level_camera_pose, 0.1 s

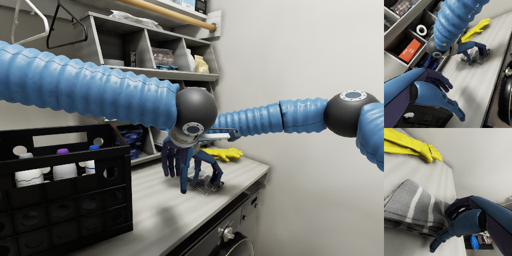R 59 397 701, 1 100 0, 95 -1 31, 70, tips 15 -1 143, 23 85 142, 6 83 142, -11 83 138. L -21 259 463, -3 100 8, 35 9 -93, 58, tips 15 -5 144, 23 -77 142, 6 -78 142, -11 -78 137. Camera 432, 1 24 97, 100 -5 0
R515599425501600500595499531070t500500500i500500500m500500500r500500500 L495565366497600508535509407058t500500500i500500500m500500500r500500500

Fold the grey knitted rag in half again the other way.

R514599425501600500595499531068i500497499 Lt500500499
